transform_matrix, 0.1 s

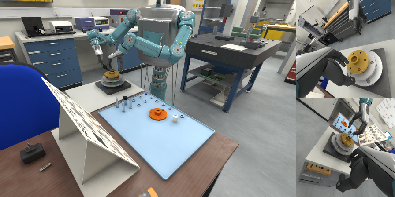R 461 -260 114, 0 1 -100, 53 85 0, 30, tips 16 16 107, 16 78 108, 6 44 74. L 529 -24 148, 2 1 -100, -52 86 0, 46, tips 15 -16 125, 24 -77 126, 6 -77 125. Base. Camera 1172 682 514, -70 -48 -53, -58 81 3
right matrix: -0.850 0.527 -0.001 0.461 0.527 0.850 0.006 -0.260 0.004 0.004 -1.000 0.114; gripper: 0.030; thumb: 0.016 0.016 0.107; index: 0.016 0.078 0.108; middle: 0.006 0.044 0.074
left matrix: -0.856 -0.516 0.016 0.529 -0.516 0.856 0.007 -0.024 -0.017 -0.002 -1.000 0.148; gripper: 0.046; thumb: 0.015 -0.016 0.125; index: 0.024 -0.077 0.126; middle: 0.006 -0.077 0.125
base: 0.000 0.000 0.000

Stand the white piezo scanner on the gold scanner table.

right matrix: -0.850 0.527 -0.002 0.461 0.527 0.850 0.005 -0.260 0.004 0.004 -1.000 0.114
left matrix: -0.826 -0.564 0.015 0.534 -0.564 0.826 0.008 0.006 -0.017 -0.002 -1.000 0.147; gripper: 0.041; thumb: 0.015 -0.021 0.124; index: 0.024 -0.074 0.126; middle: 0.006 -0.074 0.125
